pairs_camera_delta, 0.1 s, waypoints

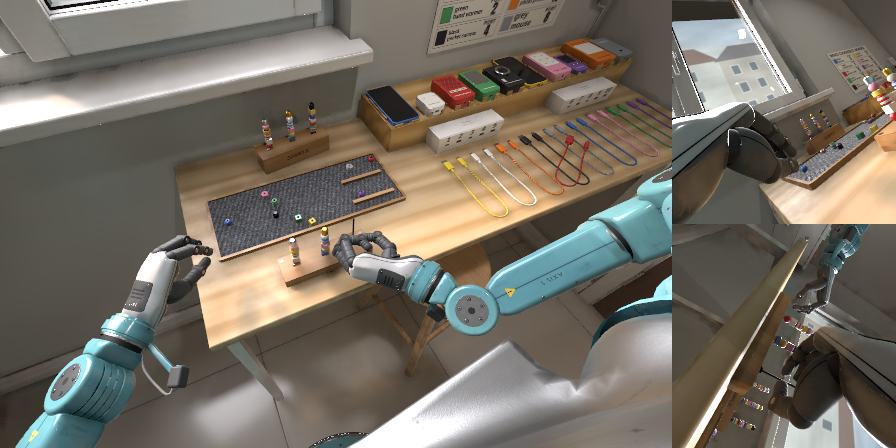R 35 16 572, -27 -64 72, -96 10 -27, 2, tips 17 34 107, 18 60 108, 7 43 74. L -223 56 543, 32 -24 92, 0 97 26, 2, tips 15 -38 124, 21 -55 125, 4 -56 125. Base. Camera 523, 0 -60 -80

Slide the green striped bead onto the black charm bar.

R: position x=+0 y=-38 z=-34 rotation rx=-9.4 ry=+2.3 rz=-1.3 grip=+4 thumb thumb_x=+0 thumb_y=-3 thumb_z=+0 index index_x=+0 index_y=+2 index_z=+0 middle middle_x=+0 middle_y=+0 middle_z=-1 | L: position x=+0 y=-1 z=+0 grip=-1 thumb thumb_x=+0 thumb_y=+0 thumb_z=+0 index index_x=+0 index_y=+0 index_z=+0 middle middle_x=+0 middle_y=+0 middle_z=+0 | base forward=+0 left=+1 turn_left=+0.0
